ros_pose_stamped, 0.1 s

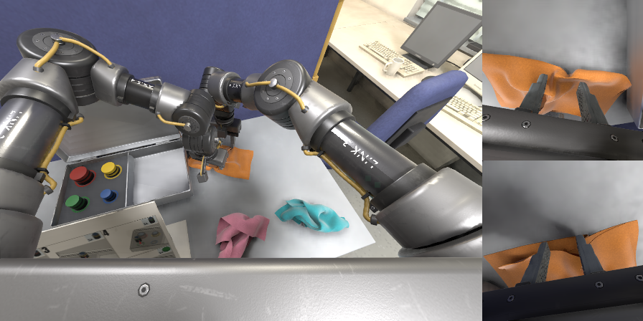R 589 57 24, -4 0 -100, -26 -97 1, 40. L 478 96 41, 24 -3 -97, 30 95 4, 45. Base. Head 0 56. Camera 121 0 598, 56 0 -83, 0 -100 0
right_pose: {position: {x: 0.5891, y: 0.0573, z: 0.0245}, orientation: {x: 0.991, y: -0.130, z: -0.019, w: 0.003}}
right_gripper: {position: 0.0398}
left_pose: {position: {x: 0.4778, y: 0.0961, z: 0.0406}, orientation: {x: 0.154, y: 0.980, z: 0.003, w: 0.123}}
left_gripper: {position: 0.0449}
base: {forward: 0.0000, left: 0.0000, turn_left: 0.000}
head: {pan: -0.002, tilt: 0.981}

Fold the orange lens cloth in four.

right_pose: {position: {x: 0.5893, y: 0.0564, z: 0.0233}, orientation: {x: 0.991, y: -0.130, z: -0.019, w: 0.003}}
left_pose: {position: {x: 0.4790, y: 0.0952, z: 0.0384}, orientation: {x: 0.158, y: 0.980, z: 0.002, w: 0.123}}
left_gripper: {position: 0.0519}
